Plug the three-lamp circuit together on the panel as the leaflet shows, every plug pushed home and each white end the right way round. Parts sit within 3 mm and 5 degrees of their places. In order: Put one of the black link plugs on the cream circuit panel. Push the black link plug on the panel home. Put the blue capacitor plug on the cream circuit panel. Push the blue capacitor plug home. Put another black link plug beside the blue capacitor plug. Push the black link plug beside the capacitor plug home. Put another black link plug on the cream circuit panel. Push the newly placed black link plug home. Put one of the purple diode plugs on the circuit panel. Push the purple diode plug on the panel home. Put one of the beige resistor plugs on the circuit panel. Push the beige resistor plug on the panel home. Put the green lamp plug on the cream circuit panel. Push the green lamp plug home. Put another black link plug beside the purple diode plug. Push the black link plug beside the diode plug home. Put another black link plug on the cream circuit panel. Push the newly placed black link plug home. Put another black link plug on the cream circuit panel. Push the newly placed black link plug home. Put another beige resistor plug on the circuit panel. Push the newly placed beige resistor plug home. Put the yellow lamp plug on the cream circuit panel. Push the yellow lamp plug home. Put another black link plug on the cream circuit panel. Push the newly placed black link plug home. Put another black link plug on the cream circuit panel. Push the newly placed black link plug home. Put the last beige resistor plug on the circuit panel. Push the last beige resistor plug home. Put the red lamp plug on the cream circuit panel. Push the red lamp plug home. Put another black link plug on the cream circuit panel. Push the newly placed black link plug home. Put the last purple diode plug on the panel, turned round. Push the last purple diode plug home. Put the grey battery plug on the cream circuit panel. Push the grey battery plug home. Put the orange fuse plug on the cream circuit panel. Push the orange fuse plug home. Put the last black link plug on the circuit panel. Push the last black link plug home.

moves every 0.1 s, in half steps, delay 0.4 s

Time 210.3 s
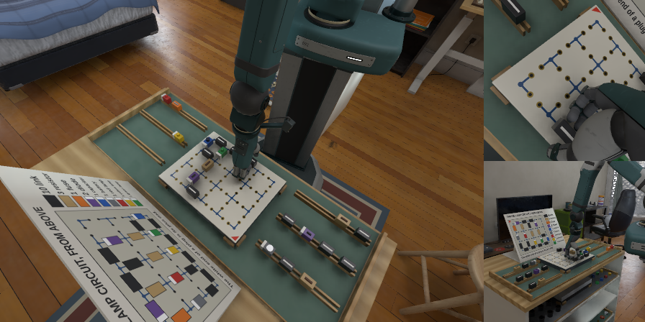C556 R517634344534580550455560434023t515538625i523575599m505577605e527493365

R487504479
R487508479
R490508483
R493508491
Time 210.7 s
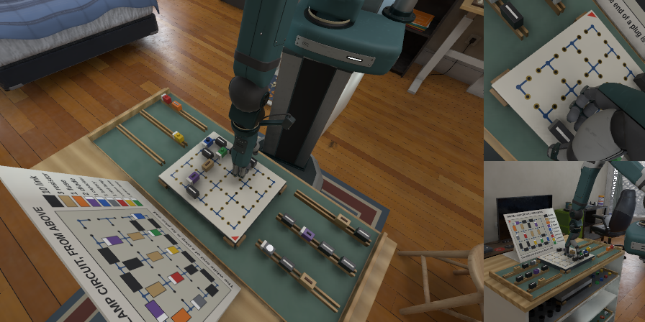C556 R516631342534580550455560434022t515539625i523575599m505577605e527491366

R498510498
R498514500
R498514500
R500516498
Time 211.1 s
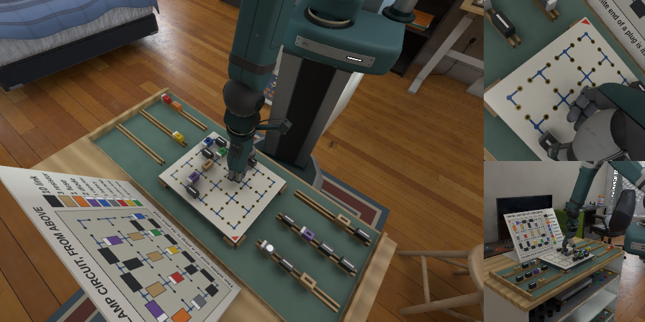C556 R513631338534580550455560434022t515539625i523575599m505577605e527493365

R500516498
R498518498t500501499
R498520500t500504498
R498518500t501507497
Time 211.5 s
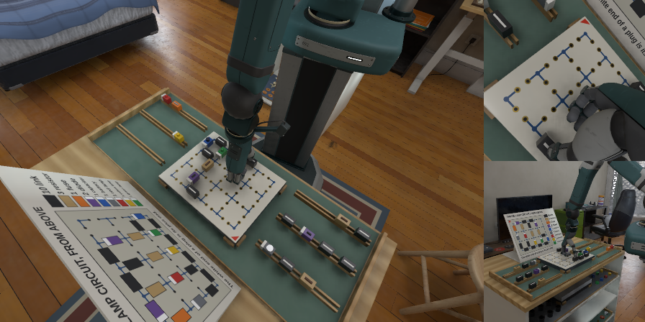C556 R513632338534580550455560434022t515539625i523575599m505577605e526494365

R500518500t501510496
R500520500t502514495
R500522500t503518494
Rt504520493
